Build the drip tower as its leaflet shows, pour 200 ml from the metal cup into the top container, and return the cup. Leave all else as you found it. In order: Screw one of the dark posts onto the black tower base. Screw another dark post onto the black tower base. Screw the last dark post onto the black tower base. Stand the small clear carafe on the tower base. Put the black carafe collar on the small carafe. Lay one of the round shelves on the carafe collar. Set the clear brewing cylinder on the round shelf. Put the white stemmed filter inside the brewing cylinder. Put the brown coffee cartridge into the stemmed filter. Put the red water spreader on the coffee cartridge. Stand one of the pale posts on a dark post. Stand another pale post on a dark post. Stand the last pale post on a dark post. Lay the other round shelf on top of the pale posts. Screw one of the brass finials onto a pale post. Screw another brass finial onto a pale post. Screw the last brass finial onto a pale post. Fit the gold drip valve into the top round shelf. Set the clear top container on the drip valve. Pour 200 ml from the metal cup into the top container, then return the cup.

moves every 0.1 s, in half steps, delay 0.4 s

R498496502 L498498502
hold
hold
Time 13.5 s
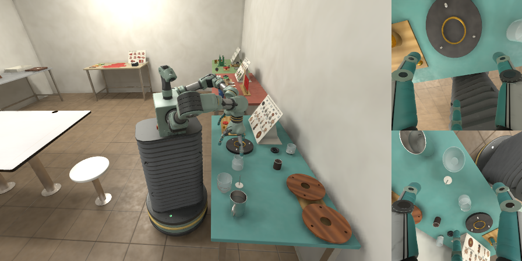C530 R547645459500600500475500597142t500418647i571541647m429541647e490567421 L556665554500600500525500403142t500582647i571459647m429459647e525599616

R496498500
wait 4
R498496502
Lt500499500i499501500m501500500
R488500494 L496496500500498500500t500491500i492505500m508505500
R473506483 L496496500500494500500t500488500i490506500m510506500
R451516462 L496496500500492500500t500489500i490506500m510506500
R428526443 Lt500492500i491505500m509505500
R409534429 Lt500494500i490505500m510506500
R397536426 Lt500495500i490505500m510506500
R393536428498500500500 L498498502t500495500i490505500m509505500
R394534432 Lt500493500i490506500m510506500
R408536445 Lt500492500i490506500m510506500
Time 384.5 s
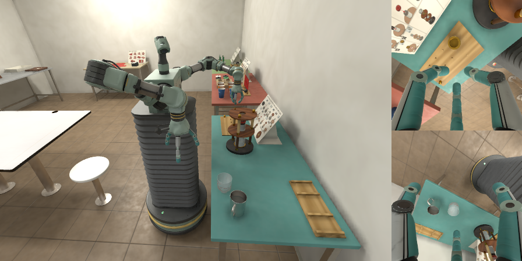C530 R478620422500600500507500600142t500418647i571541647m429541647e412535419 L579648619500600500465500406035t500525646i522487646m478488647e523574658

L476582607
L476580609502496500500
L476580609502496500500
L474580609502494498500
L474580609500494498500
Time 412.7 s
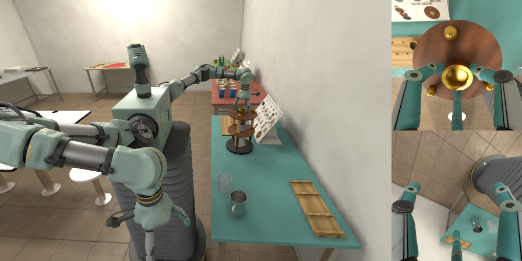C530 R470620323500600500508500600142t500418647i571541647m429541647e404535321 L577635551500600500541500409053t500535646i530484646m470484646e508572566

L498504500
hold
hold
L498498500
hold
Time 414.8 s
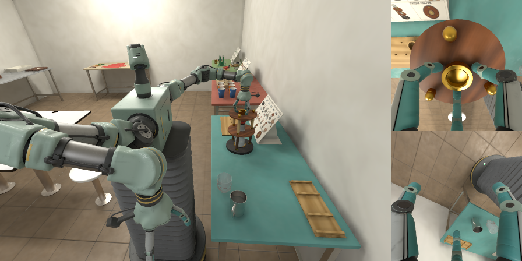C530 R470620323500600500508500600142t500418647i571541647m429541647e404535321 L578637551500600500541500409066t500542646i536481646m465481646e509573566

Lm499499501
hold
Lm500500501
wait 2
L498486500m501500500
L498468500m501501500
L496450490500498498500
L491442476500496500500
L482446445500492500500
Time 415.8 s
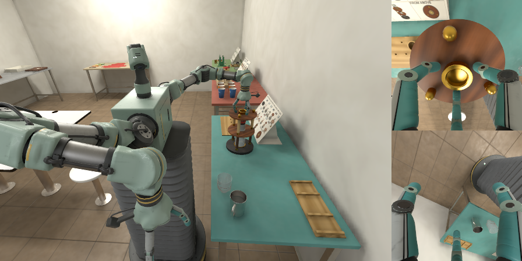C530 R470620323500600500508500600142t500418647i571541647m429541647e404535321 L577637551500600500541500409073t500544646i538478646m460477647e509573566

L473452415500488500500t500503500i502498500m498499499
L464464387500486500500t500511500i510494500m491495499
L457476373500486500500t500514500i512493500m489493499
L455492370500486500500m490494500
L453508370500484500500
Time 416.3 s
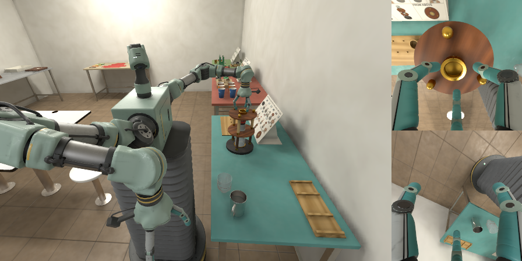C530 R470620323500600500508500600142t500418647i571541647m429541647e404535321 L577629548500600500543500410072t500544646i538478646m461478647e508569566

L453528374498484500500
L452546380498484502500
L450562386498484502500
L450570392498484500500
L450576394498484500500
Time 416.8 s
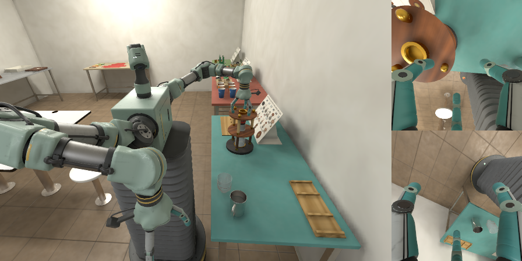C530 R470620323500600500508500600142t500418647i571541647m429541647e404535321 L569625522501600501552500415098t500557646i549472646m450471646e511567562

L450578396498484500500
L448578396498484500500
L448578398498486500500
L446576396498486500500
L446574396498484500500
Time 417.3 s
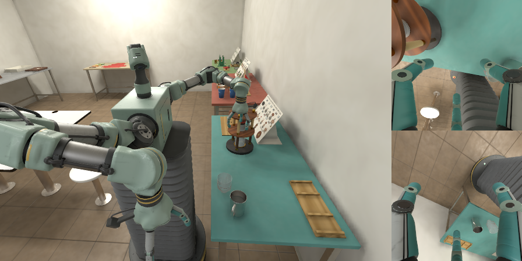C530 R470620323500600500508500600142t500418647i571541647m429541647e404535321 L559637498501600501562500421100t500558646i550471646m450471646e519574555

L446574394498484500500
L446574396498484500500
L446574396500484500500
L446574396500484500500
L448574398500486500500
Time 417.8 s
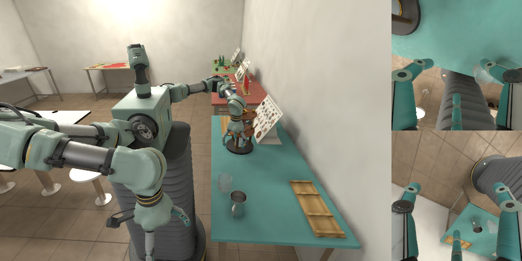C530 R470620323500600500508500600142t500418647i571541647m429541647e404535321 L549654475500600500570500428100t500558646i550471646m450471646e529586542

L451572404498486498500
L459564423498488498500
L470554445498490498500
L483534471
L490516486
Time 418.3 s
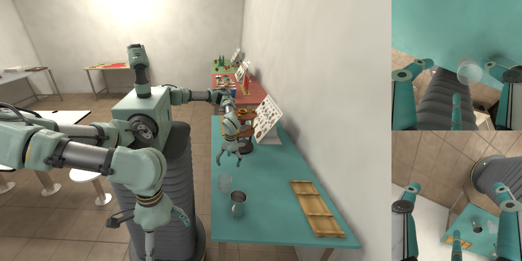C530 R470620323500600500508500600142t500418647i571541647m429541647e404535321 L538670453500600501578501437100t500558646i550471646m450471646e537600522

hold
hold
L498498502
hold
hold
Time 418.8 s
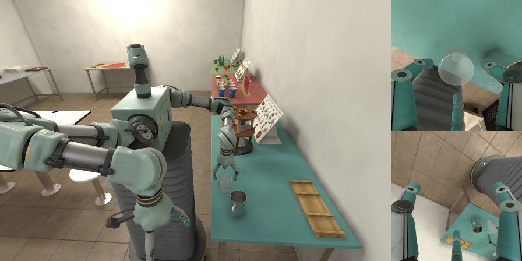C530 R470620323500600500508500600142t500418647i571541647m429541647e404535321 L533681441500600500582500442100t500558646i550471646m450471646e537609510

hold
L500498506
hold
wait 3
L498510502
L496524502500500502500
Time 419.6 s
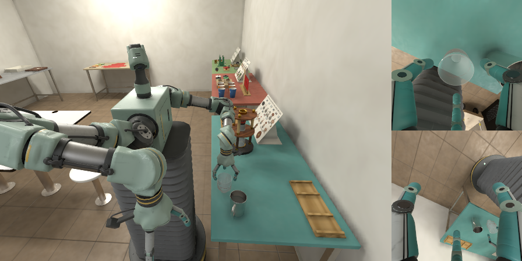C530 R470620323500600500508500600142t500418647i571541647m429541647e404535321 L533681441501600500581499442100t500558646i550471646m450471646e537609511

L496534502
L496536502
L498530502
L498526502
hold
L498506502
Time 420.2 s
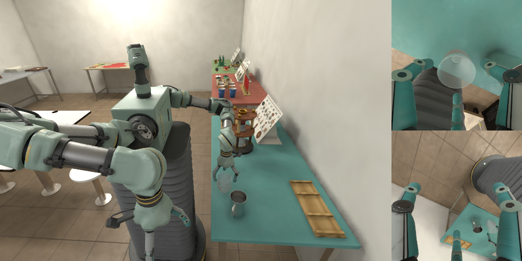C530 R470620323500600500508500600142t500418647i571541647m429541647e404535321 L533684441500600500581500442100t500558646i550471646m450471646e536612511

hold
Lt500494500i496502500m504502500
Lt500486500i489506500m510506500
Lt500487500i489506500m510506500
Lt500492500i490506500m510506500
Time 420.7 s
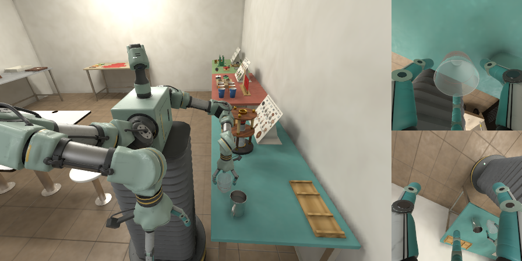C530 R470620323500600500508500600142t500418647i571541647m429541647e404535321 L533689441499600500581500442100t500558646i550471646m450471646e535615510

Lt500496500i496503500m504503500
Li495503500m504503500
Lt500490498i488507498m512507498
Lt500484497i480511496m520511496
Lt500483496i479511495m521512495
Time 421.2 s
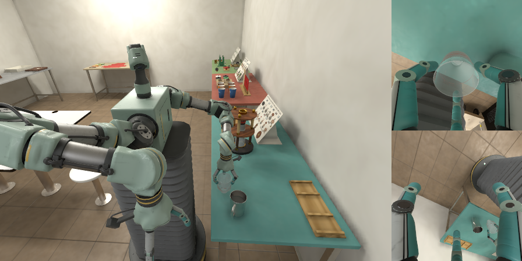C530 R470620323500600500508500600142t500418647i571541647m429541647e404535321 L532689442500600500581500442079t500546647i541476646m458475647e535615510

Lt500484497i480511495
hold
Lt500485497
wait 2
L498478502
L500454502
L504420504
L510396508
L520378513
L535372519
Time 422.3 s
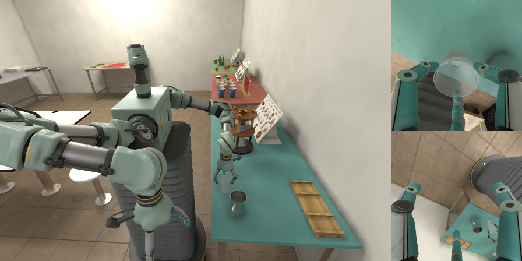C530 R470620323500600500508500600142t500418647i571541647m429541647e404535321 L532688442500600500581500442076t500545646i540477646m459476646e535615510

L551374526
L565382532
L579394537
L590406541
L602418542
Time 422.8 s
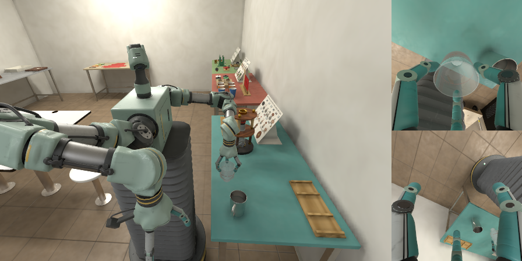C530 R470620323500600500508500600142t500418647i571541647m429541647e404535321 L537666444500600500581500442076t500545646i540477646m459476646e539601513

L610426542
L615434540
L617440538
L621446536
L621448536
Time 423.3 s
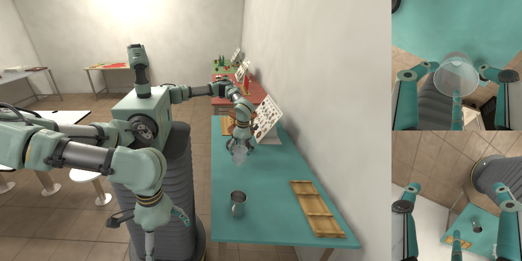C530 R470620323500600500508500600142t500418647i571541647m429541647e404535321 L555646451499600500581500442076t500545646i540477646m459476646e539584519

L622450542
L616448550
L600450568
L583448585
L556450606
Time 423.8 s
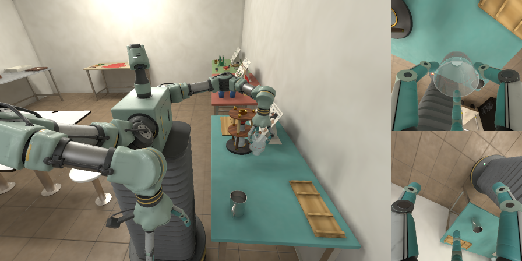C530 R470620323500600500508500600142t500418647i571541647m429541647e404535321 L580634459499600500581501442076t500545646i540477646m459476646e539574517

L532450621
L507456632
L489458632
L475462633
L469464631
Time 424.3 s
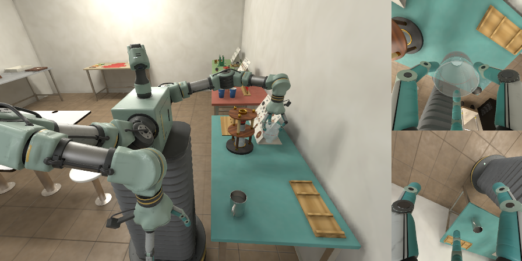C530 R470620323500600500508500600142t500418647i571541647m429541647e404535321 L599624475499600500581501442076t500545646i540477646m459476646e539568510

L463466631
L459468632
L455468630
L453472630
L451472630
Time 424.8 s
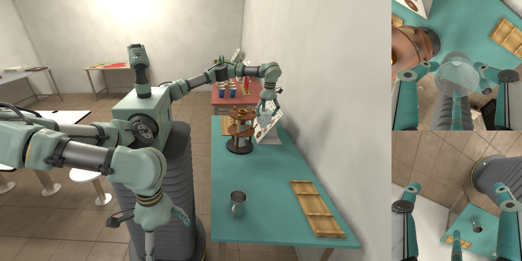C530 R470620323500600500508500600142t500418647i571541647m429541647e404535321 L597616502500600500581500442076t500545646i540477646m459476646e533563528

L449474630
L448478624
L450482618
L457492594
L469500571
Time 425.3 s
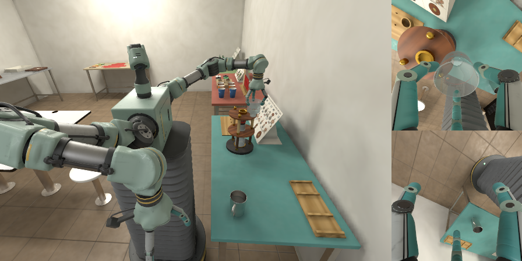C530 R470620323500600500508500600142t500418647i571541647m429541647e404535321 L587611529500600500581500442076t500545646i540477646m459476646e521559548

L481502539
L491500518
hold
hold
hold
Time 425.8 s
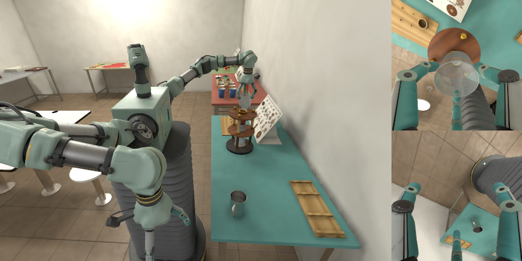C530 R470620323500600500508500600142t500418647i571541647m429541647e404535321 L579609550500600499581500442076t500545646i540477646m459476646e510558560

hold
hold
hold
L496496498
hold
hold
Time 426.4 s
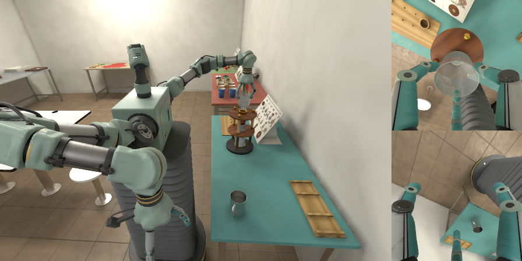C530 R470620323500600500508500600142t500418647i571541647m429541647e404535321 L578609551500600500581500442076t500545646i539477646m459476646e509559561

hold
L498498500
L498502500
L498508498i481512495m521511495
L498510498502500502500
L496512498e506516500
L498510500e508514498
L496508500
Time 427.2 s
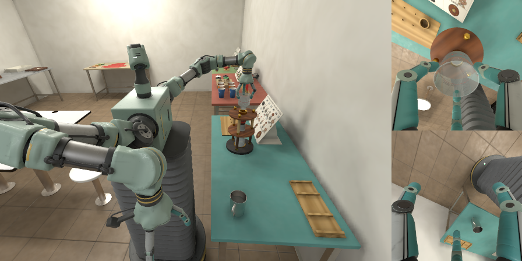C530 R470620323500600500508500600142t500418647i571541647m429541647e404535321 L578609551500600500581500442076t500545646i539477646m459476646e509559561

L498506500
L496508500
L496510500
L496510500
L498510500
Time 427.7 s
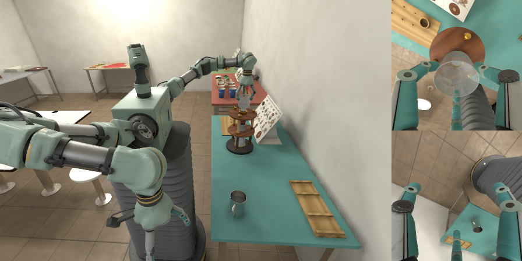C530 R470620323500600500508500600142t500418647i571541647m429541647e404535321 L578612551499600501581502442076t500545646i540478646m459476646e510561562

L498510500
L498510500
L498508500
L498506500
L498506500
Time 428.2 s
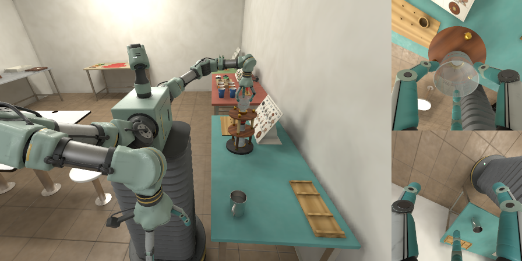C530 R470620323500600500508500600142t500418647i571541647m429541647e404535321 L578614551499600501581502442076t500545646i540478646m459476646e510562562

hold
L498498500i479511495m519512496
hold
hold
hold
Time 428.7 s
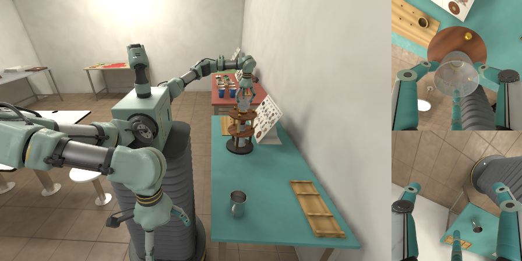C530 R470620323500600500508500600142t500418647i571541647m429541647e404535321 L578616551499600501581501442076t500545646i540478646m460476646e510563563

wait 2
Lt500490499i487507498m513508498
Lt500498500i497502500m503502500
Lt500501500i501500500m499499500
Lt500502500i502499500m498499500
Lt500503500i503498500m497498500
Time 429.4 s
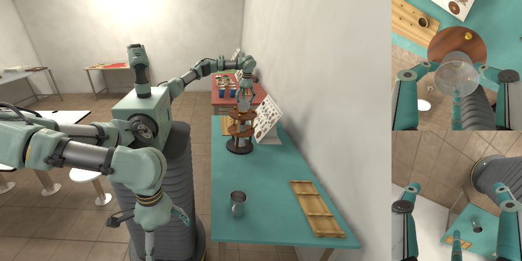C530 R470620323500600500508500600142t500418647i571541647m429541647e404535321 L578616551499600501581501442078t500546647i540477646m458476646e510563562

Lt500506500i504497500m496498500
Lt500508500i506496500m495497500
Lt500506500i504497500m497498500
Lt500503500
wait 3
L498480502
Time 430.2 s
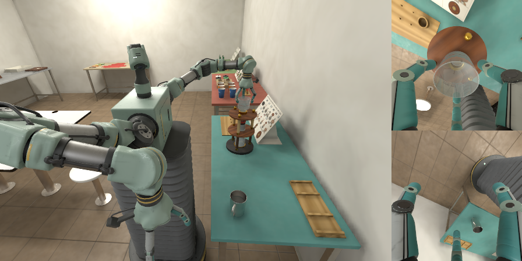C530 R470620323500600500508500600142t500418647i571541647m429541647e404535321 L578616551499600501581502442091t500553647i546474647m453473646e510563563

L498464500
L498450496
L498450486
L501462462
L504474436t500504500i504498500m497498500
L509490404500502500500t500509500i508496500m493496500
L510500382500504500500t500508500i507496500m493496500
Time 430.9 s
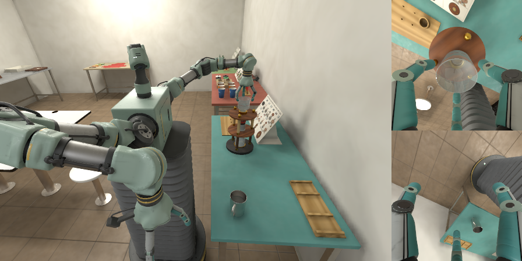C530 R470620323500600500508500600142t500418647i571541647m429541647e404535321 L578613551499600501581501442093t500554647i547473646m453473646e510561562

L511508368500508500500
L511512364500508500500
L509516364498510500500
L509518366498510498500
L507520368498510498500
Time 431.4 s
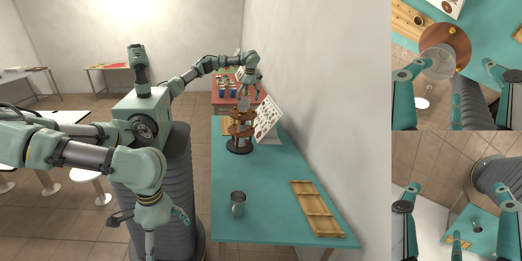C530 R470620323500600500508500600142t500418647i571541647m429541647e404535321 L579607539499600501581501442103t500560647i552470647m449470647e514558556

L509520368500510498500
L507522368500510500500
L507522366498510500500
L507524366498510500500
L505524366498510500500
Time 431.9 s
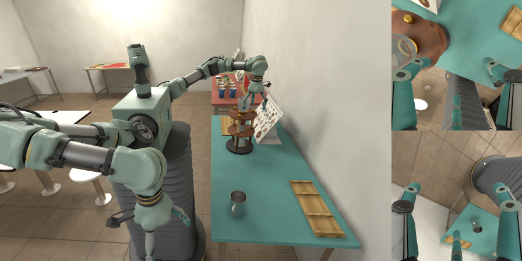C530 R470620323500600500508500600142t500418647i571541647m429541647e404535321 L583611508499600501577501436109t500563647i554469647m446469647e523559545

L503526368500510498500
L503526370498510498500
L499526370498510498500
L497526370498510500500
L491528368500512500500
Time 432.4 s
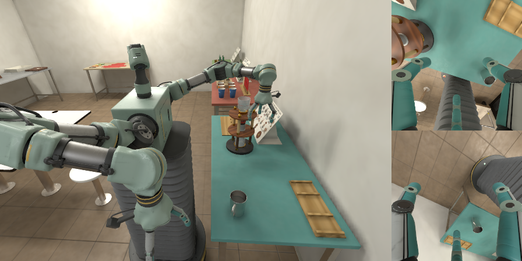C530 R470620323500600500508500600142t500418647i571541647m429541647e404535321 L585616480499600501572502431109t500563647i554469647m446469647e533561526

L485530370500510500500
L474532381500510498500
L458532397498510498500e505532426
L437532424498510498500
L418534449498508498500
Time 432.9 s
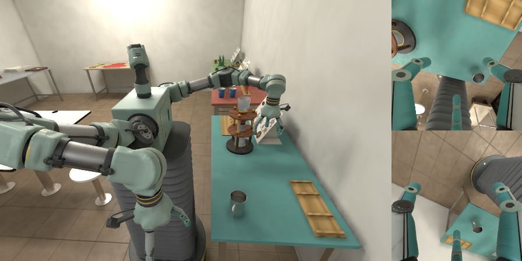C530 R470620323500600500508500600142t500418647i571541647m429541647e404535321 L586622452499600501567501425109t500563647i554469647m446469647e539565504

L399538464498508498500
L389544466498508500500
L390554454500510500500
L398564442500510500500
L412576431500510500500
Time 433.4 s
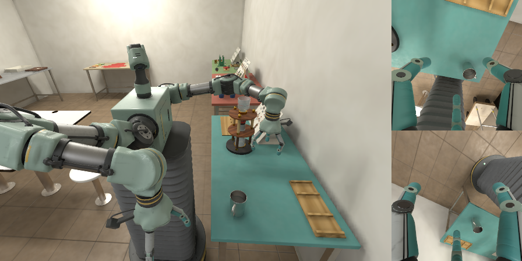C530 R470620323500600500508500600142t500418647i571541647m429541647e404535321 L577629430500600501561501421109t500563647i554469647m446469647e540570491

L423586431500510502500
L438598438498510502500
L450608448498510500500
L463616463498510500500e488588456
L473614473498510498500e485590467
